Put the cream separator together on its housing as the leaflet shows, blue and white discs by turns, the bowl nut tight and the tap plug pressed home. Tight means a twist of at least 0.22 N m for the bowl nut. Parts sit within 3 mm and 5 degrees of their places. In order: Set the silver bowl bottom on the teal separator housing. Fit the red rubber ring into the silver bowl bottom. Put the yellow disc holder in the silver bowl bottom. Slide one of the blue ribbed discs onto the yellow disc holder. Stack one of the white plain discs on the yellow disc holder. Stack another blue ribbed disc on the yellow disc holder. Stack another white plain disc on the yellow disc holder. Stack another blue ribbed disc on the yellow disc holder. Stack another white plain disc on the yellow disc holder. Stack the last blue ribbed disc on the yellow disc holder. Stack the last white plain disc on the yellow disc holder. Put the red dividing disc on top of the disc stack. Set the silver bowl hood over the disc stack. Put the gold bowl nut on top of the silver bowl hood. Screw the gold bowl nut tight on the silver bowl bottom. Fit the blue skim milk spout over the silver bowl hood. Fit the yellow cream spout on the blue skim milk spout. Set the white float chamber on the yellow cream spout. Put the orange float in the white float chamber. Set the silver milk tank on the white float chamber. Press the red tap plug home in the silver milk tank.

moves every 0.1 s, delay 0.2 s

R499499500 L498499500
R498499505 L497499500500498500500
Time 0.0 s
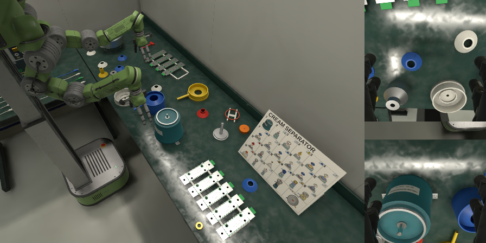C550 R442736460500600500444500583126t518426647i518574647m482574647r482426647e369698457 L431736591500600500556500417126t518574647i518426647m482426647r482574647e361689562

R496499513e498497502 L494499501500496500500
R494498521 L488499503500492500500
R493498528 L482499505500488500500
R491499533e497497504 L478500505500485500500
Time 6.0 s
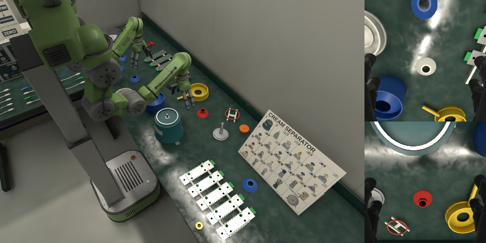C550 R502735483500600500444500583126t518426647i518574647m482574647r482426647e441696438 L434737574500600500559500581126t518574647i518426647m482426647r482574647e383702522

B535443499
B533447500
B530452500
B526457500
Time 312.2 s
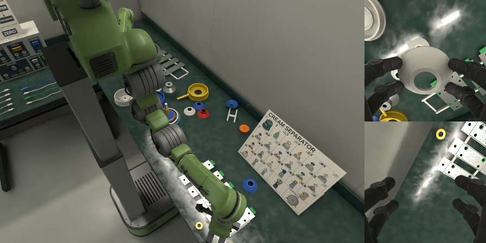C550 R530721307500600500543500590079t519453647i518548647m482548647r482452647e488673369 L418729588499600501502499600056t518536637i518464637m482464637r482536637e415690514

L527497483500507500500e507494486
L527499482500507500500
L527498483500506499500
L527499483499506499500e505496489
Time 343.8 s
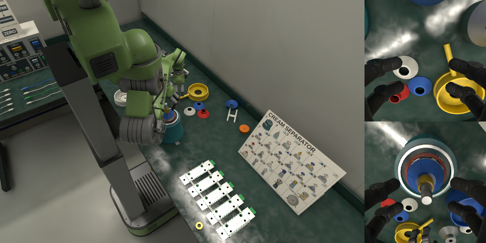C550 R477726464500600501404499527064t519460641i518540641m482539641r482460641e467688392 L493755520500600501492499600057t518536637i518463637m482463637r482537637e425704486

R529496492500504500500 L510508490500490499500
R532500490500505500500 L509508491500491499500
R533501490499505499500 L508509492500491499500
R534501489499505499500 L509509491500490499500
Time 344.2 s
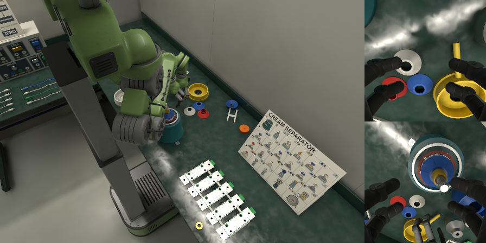C550 R485721463499600501405499531064t519460641i518540641m482539641r482460641e466684392 L498758516500600501478499598057t518536637i518463637m482463637r482537637e427704487

R534502489500504499500 L508509491500490500500
R534503489500504499500 L507508493500492500500
R533504490500505499500 L505508494499495500500
R532505491500506499500 L505509495500496499500
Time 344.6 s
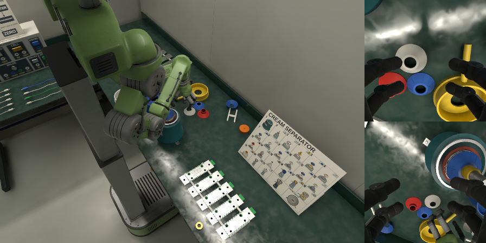C550 R500721458499600500407499538064t519460641i518540641m482539641r482460641e466683394 L502762513500600501465499594057t518537637i518463637m482463637r482537637e429705487

R532508492499505499500 L505510495500497499500
R532511492499506499500 L505510494500497499500
R531514492500506499500e508505509 L505511495500497500500
R530516492500506499500 L504512495500497500500
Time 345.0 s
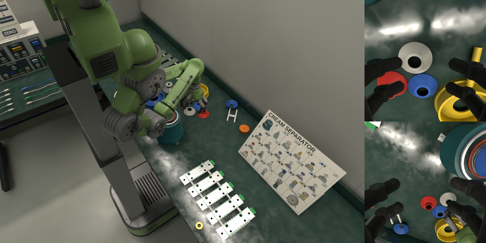C550 R514724455499600500410499544064t519460641i518540641m482539641r482460641e468684398 L504766510500600500459500591057t518537637i518463637m482463637r482537637e431705487

R529518492500506499500 L504511496500497499500
R529519494500507499500 L504511496500497499500
R528520494500507499500 L504512496500497500500
R528520494500506499500 L504512496500497500500
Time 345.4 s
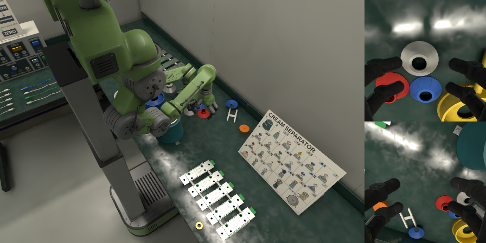C550 R527731452499600500415499552064t519460641i518540641m482539641r482460641e472687402 L506771509500600500455500589057t518537637i518463637m482463637r482537637e432706487

R528520494500506499500 L504510496
R527520494500506498500 L502506498
R525519494500506498500 L500501499500499499500
R520515496501505499500
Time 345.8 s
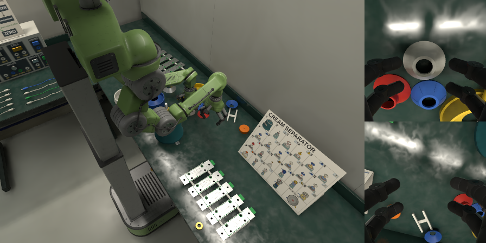C550 R539740449499600499420499560064t519460641i518540641m482539641r482460641e478691406 L508776507500600500451500587057t518536637i518463637m482463637r482537637e434706487

R514511497501504499500 L498499500500500500500
R507505498 L499499500
hold
R499500500
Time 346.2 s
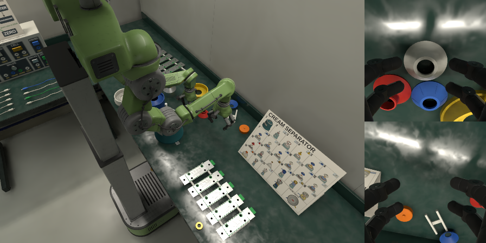C550 R549746448499600500424499565064t519460641i518540641m482539641r482460641e483693408 L509777507500600500451500587057t518536637i518463637m482463637r482537637e434706487

hold
L499501500
L500505500
L500509500
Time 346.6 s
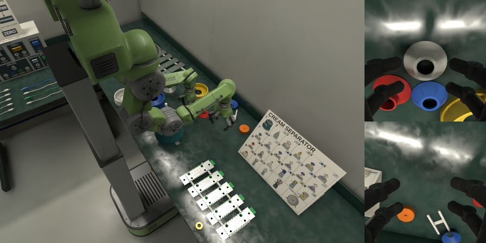C550 R549747448500600500425500566064t519460641i518540641m482539641r482460641e483693408 L509777507500600500451500587057t518536637i518463637m482463637r482537637e434706487

L500512500
L500513500
L500510500
L499507500
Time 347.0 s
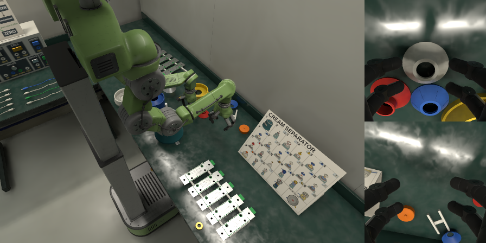C550 R549747448500600500425500566064t519460641i518540641m482539641r482460641e483693408 L509780507500600500451500587057t518537637i518463637m482463637r482537637e435706487

L499505500
L499504500
L499505500
L499505500
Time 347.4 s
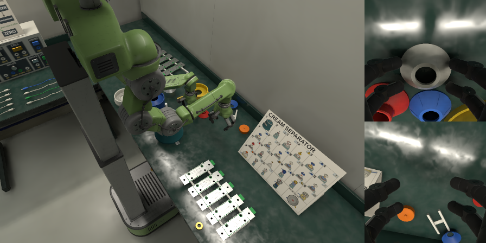C550 R549747448500600500425500566064t519460641i518540641m482539641r482460641e483693408 L509784507500600500451500587057t518536637i518463637m482463637r482537637e436706487

L499505500
L499504500
hold
hold
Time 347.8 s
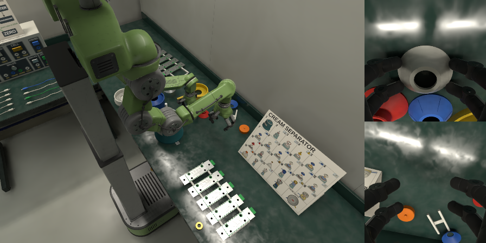C550 R549747448500600500425500566064t519460641i518540641m482539641r482460641e483693408 L509786507500600500451500587057t518537637i518463637m482463637r482537637e436706487

hold
Lt500497499i500504499m500504499r500496499
Lt500494498i500508498m500508498r500492498
Lm500507499r500493499
Lr500493499
Lt500494499i500509499m500508499r500492499
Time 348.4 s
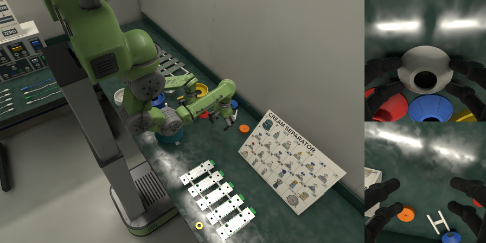C550 R549747448500600500425500566064t519460641i518540641m482539641r482460641e483693408 L509786507500600500451500587057t518536636i518463636m482464636r482536636e436706487

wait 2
L499499500
L499497500
L498495500
L498494499
L499494499
L499494499
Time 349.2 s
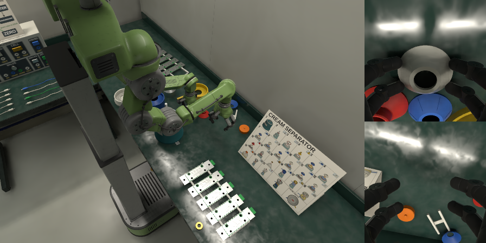C550 R549747448500600500425500566064t519460641i518540641m482539641r482460641e483693408 L509785507500600500451500587057t518536636i518463637m482464637r482536637e436706487

L499496500
hold
hold
hold
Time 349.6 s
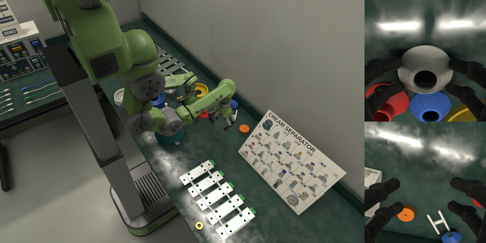C550 R549747448500600500425500566064t519460641i518540641m482539641r482460641e483693408 L509783507500600500451500587057t518536636i518463637m482464637r482536637e435706487

L499490500500502500500
L498481500500503500500
L497475500500505500500
L497473500500505500500
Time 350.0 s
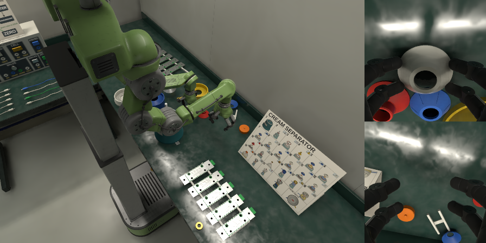C550 R549747448500600500425500566064t519460641i518540641m482539641r482460641e483693408 L509781507500600500453500588057t518536636i518463637m482464637r482536637e435706487

L496471500500505501500
L496471500500506501500
L495472499499506501500
L495472498499506501500
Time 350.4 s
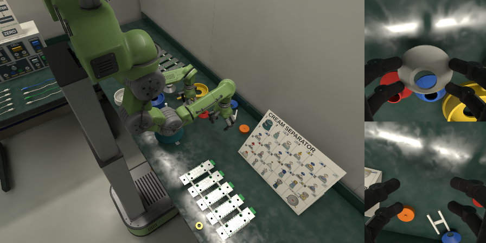C550 R549747448500600500425500566064t519460641i518540641m482539641r482460641e483693408 L508770507500600500459500591057t518536636i518463637m482464637r482536637e433706487

L496473497500506500500
L496474495500506500500
L495473494500508501500
L494472494500509501500
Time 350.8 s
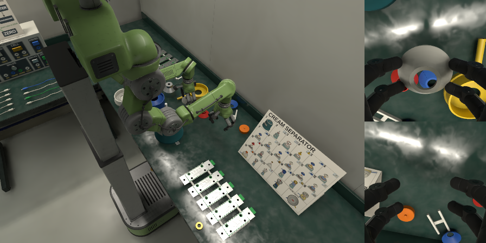C550 R549747448500600500425500566064t519460641i518540641m482539641r482460641e483693408 L506758506500600500467500594057t518536636i518464637m482464637r482536637e432705486

L493472493500510501500
L492472491500511500500
L492471490500512500500
L492472490500511501500
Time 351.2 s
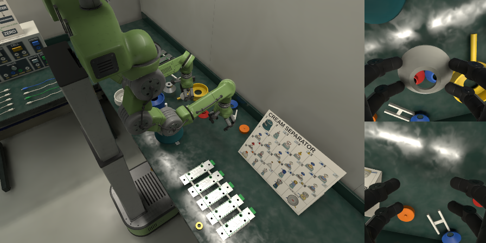C550 R549747448500600500425500566064t519460641i518540641m482539641r482460641e483693408 L504747504500600500480500598057t518536636i518464637m482464637r482536637e431702486

L492472490500511501500e497481498
Re501499501 L491473489500511501500
R499499500500500500500 L490474488500512500500e491476497
L488478486499512500500
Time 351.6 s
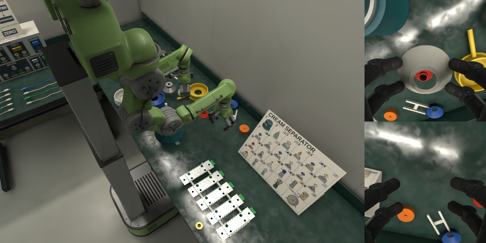C550 R549747448500600500425500566064t519460641i518540641m482539641r482460641e483693408 L501735500500600500496500600056t518536636i518464637m482464637r482536637e429697485

L487480483500511500500e488479496
L486483480500510501500
L485487478500509501500e485483496
L484490476500508500500
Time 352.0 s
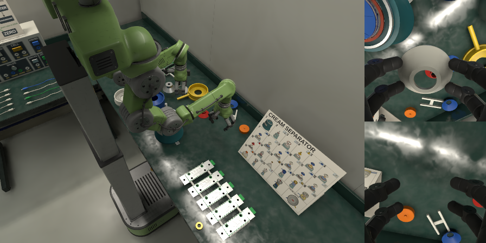C550 R549747448500600500425500566064t519460641i518540641m482539641r482460641e484693408 L496726493500600500512500599056t518536636i518464637m482464637r482536637e424689483

L483494475499508500500
L483495475499509500500
L482495476500509501500
L482495477500508501500
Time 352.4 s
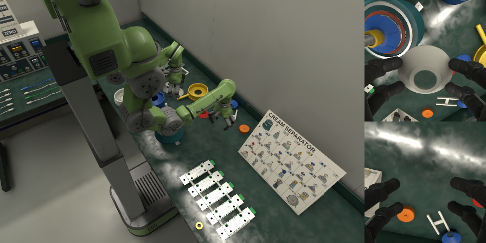C550 R549747448500600500425500566064t519460641i518540641m482539641r482460641e484693408 L490722483500600500525500597056t518536636i518464637m482464637r482536637e417684481

L485497479499506500500
L488498482499504500500
L488499484
L488499484
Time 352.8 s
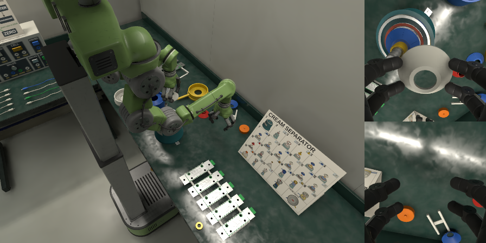C550 R549747448500600500425500566064t519460641i518540641m482539641r482460641e484693408 L484721474500600500535500594056t518536636i518464637m482464637r482536637e411683481

L489499485i500509497m500508498r500492498
L490499487
L491500489
L493501491
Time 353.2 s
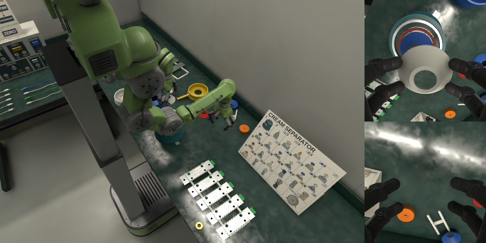C550 R549747448500600500425500566064t519460641i518540641m482539641r482460641e484693408 L480720468500600500535500594056t518536636i518464637m482464637r482536637e408683482

L496503494
L499506497
L499509499
L499512499
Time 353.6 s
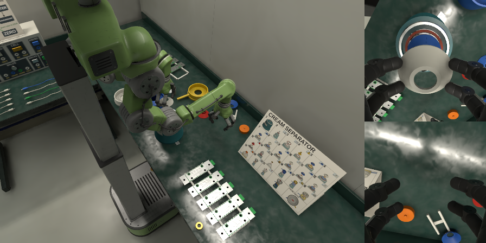C550 R549747448500600500425500566064t519460641i518540641m482539641r482460641e484693408 L478721465500600500535500594056t518536636i518464637m482464637r482536637e407684483

L498514499
L499515499
L499516500
L499516500
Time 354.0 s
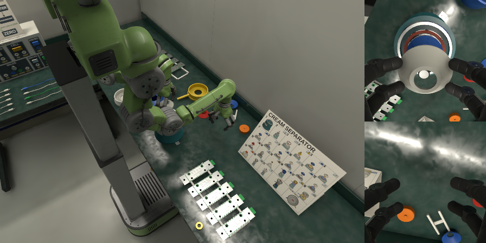C550 R549747448500600500425500566064t519460641i518540641m482539641r482460641e484693408 L477727465500600500535500594056t518536636i518464637m482464637r482536637e407687483

L498515500
L498513499
L499508499
hold
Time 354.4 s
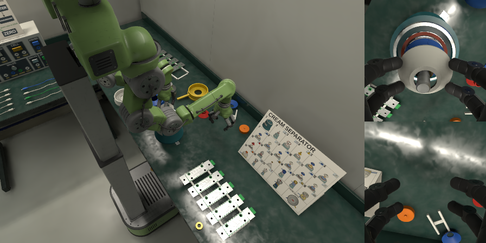C550 R549747448500600500425500566064t519460641i518540641m482539641r482460641e484693408 L477733465499600500535500594056t518536636i518464637m482464637r482536637e406692483

hold
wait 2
R499496500 L498499499
L497501499
R499498499 L497504499
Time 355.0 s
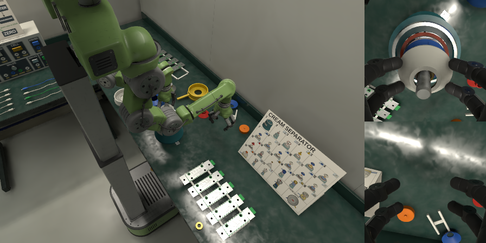C550 R549747448500600500425500566064t519460641i518540641m482539641r482460641e484693408 L477735465500600500535500594056t518536636i518464637m482464637r482536637e406693483

L498507499
L499508499
L499508499
L499507500
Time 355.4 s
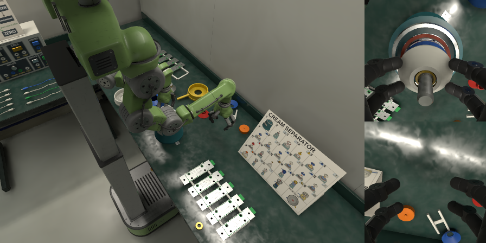C550 R549746447500600500425500566064t519460641i518540641m482539641r482460641e484693408 L477737464500600500535500594056t518536636i518464637m482464637r482536637e405694483

L499508500
L499508500
L499507500
hold
